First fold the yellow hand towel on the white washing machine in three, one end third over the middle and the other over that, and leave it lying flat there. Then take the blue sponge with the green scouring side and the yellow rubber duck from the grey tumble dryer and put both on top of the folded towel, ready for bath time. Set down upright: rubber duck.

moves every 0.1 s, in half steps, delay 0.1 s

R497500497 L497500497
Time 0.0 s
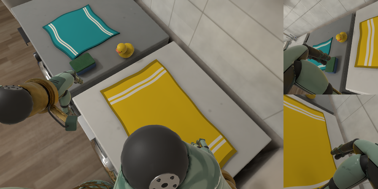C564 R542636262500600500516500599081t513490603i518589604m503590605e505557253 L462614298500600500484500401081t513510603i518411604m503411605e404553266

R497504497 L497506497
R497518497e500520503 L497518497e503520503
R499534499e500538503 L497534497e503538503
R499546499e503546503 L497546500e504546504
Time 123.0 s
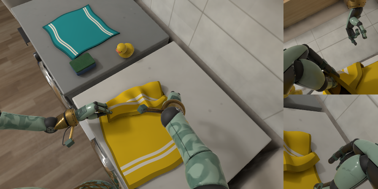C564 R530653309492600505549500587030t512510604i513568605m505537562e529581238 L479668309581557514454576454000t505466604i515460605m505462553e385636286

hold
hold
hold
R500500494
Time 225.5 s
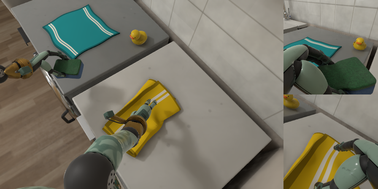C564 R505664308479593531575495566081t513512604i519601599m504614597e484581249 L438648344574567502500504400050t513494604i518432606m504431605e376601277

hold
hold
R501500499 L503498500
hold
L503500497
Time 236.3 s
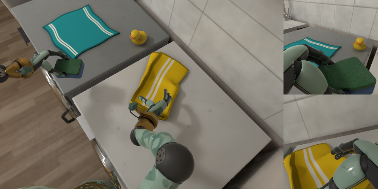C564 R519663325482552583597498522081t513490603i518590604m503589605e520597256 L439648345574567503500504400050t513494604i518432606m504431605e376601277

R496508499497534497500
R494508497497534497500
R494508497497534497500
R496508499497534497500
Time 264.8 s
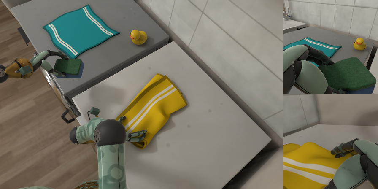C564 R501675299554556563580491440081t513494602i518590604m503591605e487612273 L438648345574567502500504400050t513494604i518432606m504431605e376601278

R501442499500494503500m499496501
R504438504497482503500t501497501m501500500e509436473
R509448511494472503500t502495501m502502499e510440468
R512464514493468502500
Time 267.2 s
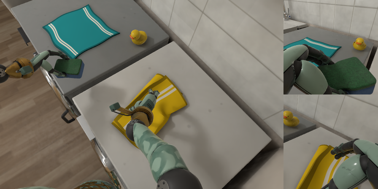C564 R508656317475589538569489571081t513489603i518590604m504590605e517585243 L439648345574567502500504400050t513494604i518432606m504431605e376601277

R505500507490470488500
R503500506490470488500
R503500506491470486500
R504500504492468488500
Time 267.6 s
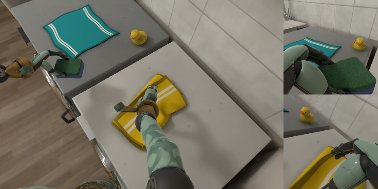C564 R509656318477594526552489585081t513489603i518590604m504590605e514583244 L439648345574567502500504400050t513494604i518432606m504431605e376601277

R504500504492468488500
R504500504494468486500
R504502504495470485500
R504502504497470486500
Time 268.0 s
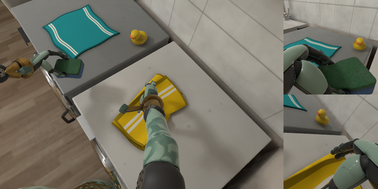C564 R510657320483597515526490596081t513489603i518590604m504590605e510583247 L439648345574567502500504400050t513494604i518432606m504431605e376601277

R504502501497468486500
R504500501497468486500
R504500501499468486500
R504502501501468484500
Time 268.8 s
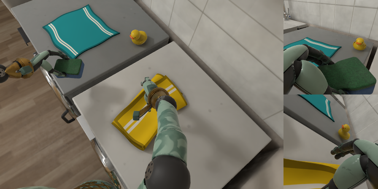C564 R513658321499600509475491596081t513489603i518590604m504590605e515587249 L439648345574567502500504400050t513494604i518432606m504431605e376601277

R504502498504468487500
R504502498504468487500e510516512
R504502498505468488500
R506502497507468490500
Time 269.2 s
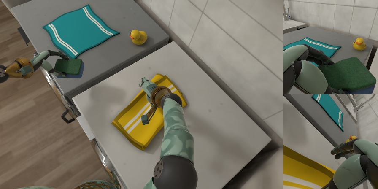C564 R514658322506599512451492587081t513489603i518590604m504590605e519590250 L439648345574567502500504400050t513494604i518432606m504431605e376601277

R506504497507468490500
R506504497507466490500
R506504497507466490500
R507504495508468491500
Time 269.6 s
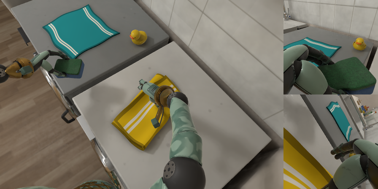C564 R516659322510598519430493571081t513489603i518590604m504590605e524594250 L439648345574567502500504400050t513494604i518432606m504431605e376601277

R505504494508468494500
R505504494508466494500
R507506495508466494500
R507506495510468495500
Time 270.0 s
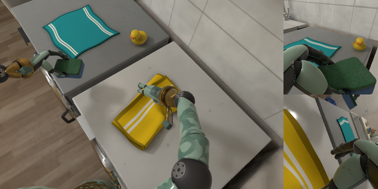C564 R517660322508596528414493550081t513489603i518590604m504590605e528599250 L439648345574567502500504400050t513494604i518432606m504431605e376601277

R507506493510468495500
R507504493510466495500
R507504493511466497500
R507506493511466497500
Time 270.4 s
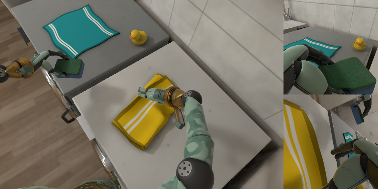C564 R519661321503593537404493526081t513489603i518590604m504590605e531604251 L439648345574567502500504400050t513494604i518432606m504431605e376601277

R505506494510468495500
R505506494510468495500
R504504493508470497500
R503502494504484498500
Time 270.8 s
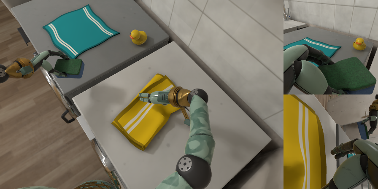C564 R521662321496590543400494503081t513489603i518590604m504590605e532608253 L439648345574567502500504400050t513494604i518432606m504431605e376601277

R498500496
R496500496500500500500
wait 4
R496498496
R493498496
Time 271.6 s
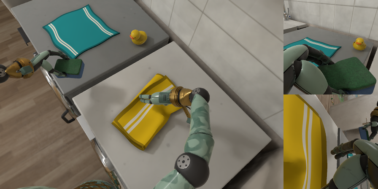C564 R521663321494590543400494499081t513489603i518590604m504590605e532610254 L439648345574567502500504400050t513494604i518432606m504431605e376601277

R494498495
hold
hold
hold
R500502494504486498500
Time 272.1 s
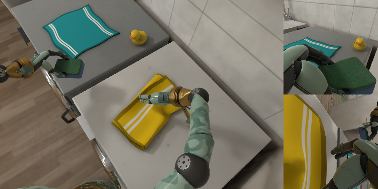C564 R520662321494590543400494499081t513489603i518590604m504590605e532610254 L439648345574567502500504400050t513494604i518432606m504431605e376601277

R503504494508474497500
R503504494507480498500
hold
hold
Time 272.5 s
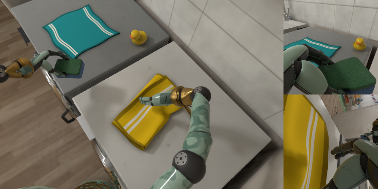C564 R521663320489588546401496486081t513489603i518590604m504590605e531613256 L439648345574567502500504400050t513494604i518432606m504431605e376601277

hold
hold
hold
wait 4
R503528497500500497500
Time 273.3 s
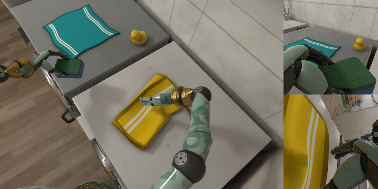C564 R521663320490588546401496486081t513489603i518590604m504590605e531613256 L439648345574567502500504400050t513494604i518432606m504431605e376601277

R508556500
R510554501
R506538500500502497500
R501520496
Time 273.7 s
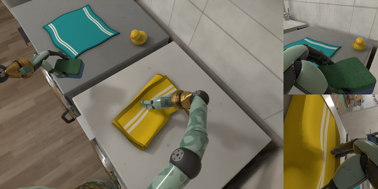C564 R524673321491588546401497486081t513489603i518590604m504590605e530620259 L439648345574567502500504400050t513494604i518432606m504431605e376601277

hold
R497500494i500499501
hold
Ri500498501
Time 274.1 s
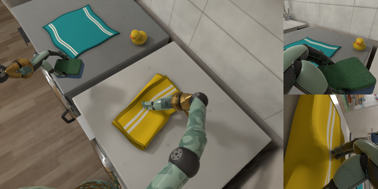C564 R524674321492588546401498487081t512489603i518590604m504590605e530620259 L439648345574567503500504400050t513494604i518432606m504431605e376601277

hold
hold
R496502496
R496504496500500500500
hold
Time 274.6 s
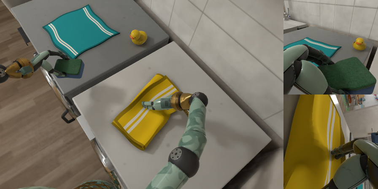C564 R524675321492588546401498486081t512489603i517589604m504590605e530620259 L439648345574567502500504400050t513494604i518432606m504431605e376601277

Ri501499500
R498502496t501501500
hold
Ri501500500
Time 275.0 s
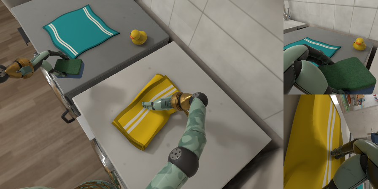C564 R524675321491589546401497486081t512489603i518587605m504590605e530621259 L439648345574567502500504400050t513494604i518432606m504431605e376601277

Ri501501500
hold
Rt502502500i501501499
Ri501501500
R496502496t502502500
R496502496499508499500t502502500
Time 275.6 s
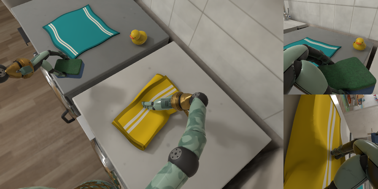C564 R524675321491588546401497486081t513490603i518588604m504590605e530621259 L439648345574567502500504400050t513494604i518432606m504431605e376601277

R494502497494518500500t501503501
R493502499493524502500t502504501i501501500
R493504499493528502500i500501500
R496504499492528500500
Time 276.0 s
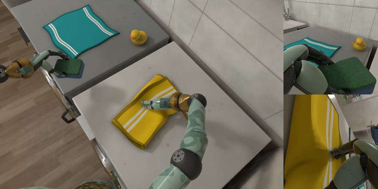C564 R523675321495590543400496497081t512492603i518589604m504590605e531618258 L439648344574567503500504400050t513494604i518432606m504431605e376601277

R494502500492528500500t503502500
R494502500493528502500t504501500
R494504500492528503500t504500500
R496504499492528503500i499499500
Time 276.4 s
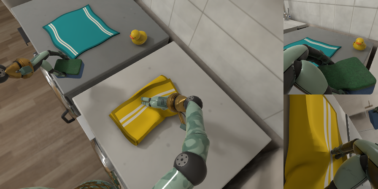C564 R523675322503592538402496518081t512494603i518590604m504590605e532614255 L439648345574567502500504400050t513494604i518432606m504431605e376601278

R496504499492528503500t505500500
R497504500492528503500
R497506500492528503500
R497504500492528503500t506500500
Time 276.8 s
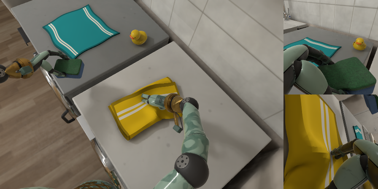C564 R522675322509595530408496540081t512493603i518588605m504590605e531610254 L439648344574567503500504400050t513494604i518432606m504431605e376601278

R497504500492528503500
R497506500493528505500i500502499
R497506500492528506500
R499506499492530506500i500503499
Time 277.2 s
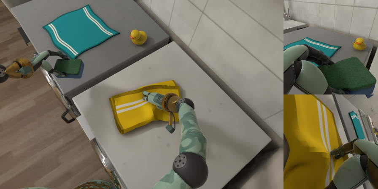C564 R522675322511597524417496555081t513493602i518587605m504590605e530607254 L439648345574567502500504400050t513494604i518432606m504431605e376601278

R499506499493530507500
R499506499493528507500i500503499
R497506500493528507500
R496506499493528507500
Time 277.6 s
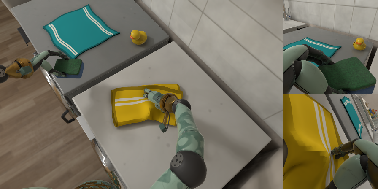C564 R522675322510598515432496573081t513493602i518590604m504591605e528604255 L439648345574567502500504400050t513494604i518432606m504431605e376601278

R497506497495528509500t506501501
R497506497495528509500m499498501
R499506499495528509500i499500500
R499506499496528510500i499499500
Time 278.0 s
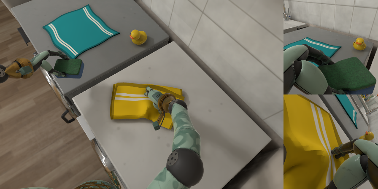C564 R521675323508599510446496584081t513492603i518591604m504591605e526602255 L439648345574567503500504400050t513494604i518432606m504431605e376601278

R499506499496528510500
R500506500496528510500t505501500m499498500
R500506500496528510500
R500506500498528509500i501500500
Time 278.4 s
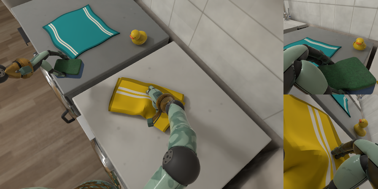C564 R520675323502600505467496594081t514492603i517589604m504590605e523600256 L439648345574567503500504400050t513494604i518432606m504431605e376601278

R501506501499528510500
R500506503499528510500t503501500
R500506503499530510500t502501500
R501506501500530508500
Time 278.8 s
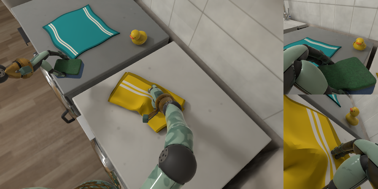C564 R520675324496600504487495599081t515493603i518589604m504589605e521599257 L439648344574567503500504400050t513494604i518432606m504431605e377601278

R501506501500528508500t501501500
R501506501500528508500
R502506504502528510500t501501500m498499501
R502506504503528508500t501501500
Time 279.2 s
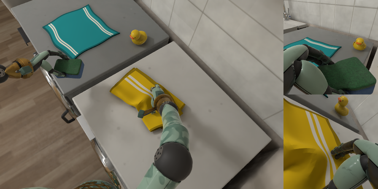C564 R520675325490599506508495600081t515493603i518589604m504589605e519598258 L439648345574567503500504400050t513494604i518432606m504431605e377601278

R503506503503528508500t500501500
R502506504503528508500
R502508504503530508500
R502508504503530508500
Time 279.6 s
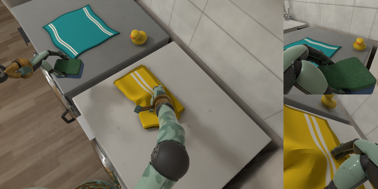C564 R521675326486599510528494596081t513493602i518589604m503589606e517598258 L439648344574567503500504400050t513494604i518432606m504431605e377601278

R503506506505528510500m499500500
R503506506506528508500
R503506506505528507500
R503506506505528507500
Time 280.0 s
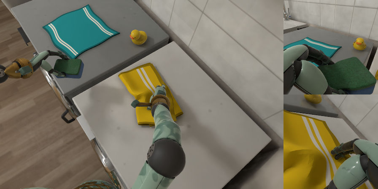C564 R521675328483597517548493588081t513493602i518589604m503589605e516597260 L438648345574567502500504400050t513494604i518432606m504431605e377601278

R503506506506528508500m499501500
R503506506506528508500
R502506507507528507500
R503506508507528507500
